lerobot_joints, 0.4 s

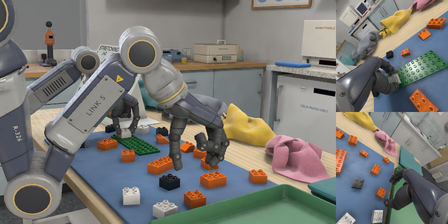R joints -15 20 35 124 -3 -104 -16, 431 -279 98, 0 0 -100, 99 -14 0, 52, tips 15 13 124, 24 80 125, 6 80 125, -10 40 66, -21 39 60. L joints 6 16 -14 109 -4 -89 12, 492 172 44, 1 0 -100, -100 -8 -1, 24, tips 15 -25 125, 24 -63 126, 6 -64 126, -10 -40 66, -22 -39 60. Torso joints 534. Base. Camera 44 -829 338, 50 84 -22, 86 -51 2
{"right_j1.pos": -14.5, "right_j2.pos": 20.0, "right_j3.pos": 34.7, "right_j4.pos": 123.6, "right_j5.pos": -2.6, "right_j6.pos": -103.6, "right_j7.pos": -15.9, "right_grip.pos": 54, "right_thumb_x.pos": 15.3, "right_thumb_y.pos": 13.2, "right_thumb_z.pos": 124.4, "right_index_x.pos": 23.7, "right_index_y.pos": 80.3, "right_index_z.pos": 125.3, "right_middle_x.pos": 6.5, "right_middle_y.pos": 80.1, "right_middle_z.pos": 125.1, "right_ring_x.pos": -10.0, "right_ring_y.pos": 40.2, "right_ring_z.pos": 66.3, "right_little_x.pos": -21.1, "right_little_y.pos": 39.5, "right_little_z.pos": 59.7, "left_j1.pos": 5.8, "left_j2.pos": 16.4, "left_j3.pos": -13.9, "left_j4.pos": 109.4, "left_j5.pos": -4.3, "left_j6.pos": -88.9, "left_j7.pos": 12.2, "left_grip.pos": 25, "left_thumb_x.pos": 14.8, "left_thumb_y.pos": -25.0, "left_thumb_z.pos": 125.3, "left_index_x.pos": 23.8, "left_index_y.pos": -63.1, "left_index_z.pos": 126.3, "left_middle_x.pos": 6.4, "left_middle_y.pos": -64.1, "left_middle_z.pos": 126.2, "left_ring_x.pos": -10.0, "left_ring_y.pos": -40.0, "left_ring_z.pos": 66.4, "left_little_x.pos": -21.5, "left_little_y.pos": -39.2, "left_little_z.pos": 59.6, "t1.pos": 533.7, "forward.pos": 0.0, "left.pos": 0.0, "turn_left.pos": 0.0}

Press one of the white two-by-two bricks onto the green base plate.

{"right_j1.pos": -14.5, "right_j2.pos": 20.1, "right_j3.pos": 34.6, "right_j4.pos": 123.6, "right_j5.pos": -2.7, "right_j6.pos": -103.7, "right_j7.pos": -15.9, "right_grip.pos": 55, "right_thumb_x.pos": 15.4, "right_thumb_y.pos": 13.4, "right_thumb_z.pos": 124.5, "right_index_x.pos": 23.7, "right_index_y.pos": 79.8, "right_index_z.pos": 125.5, "right_middle_x.pos": 6.4, "right_middle_y.pos": 79.3, "right_middle_z.pos": 125.2, "right_ring_x.pos": -10.1, "right_ring_y.pos": 40.3, "right_ring_z.pos": 66.4, "right_little_x.pos": -20.5, "right_little_y.pos": 39.5, "right_little_z.pos": 59.7, "left_j1.pos": 5.8, "left_j2.pos": 16.2, "left_j3.pos": -13.9, "left_j4.pos": 109.2, "left_j5.pos": -4.2, "left_j6.pos": -88.8, "left_j7.pos": 12.2, "left_grip.pos": 6, "left_thumb_x.pos": 17.7, "left_thumb_y.pos": -53.9, "left_thumb_z.pos": 115.7, "left_index_x.pos": 21.3, "left_index_y.pos": -47.9, "left_index_z.pos": 121.1, "left_middle_x.pos": 5.9, "left_middle_y.pos": -50.1, "left_middle_z.pos": 120.6, "left_ring_x.pos": -10.0, "left_ring_y.pos": -40.0, "left_ring_z.pos": 63.5, "left_little_x.pos": -20.5, "left_little_y.pos": -39.2, "left_little_z.pos": 57.6, "t1.pos": 533.5, "forward.pos": -0.2, "left.pos": 0.1, "turn_left.pos": 0.0}
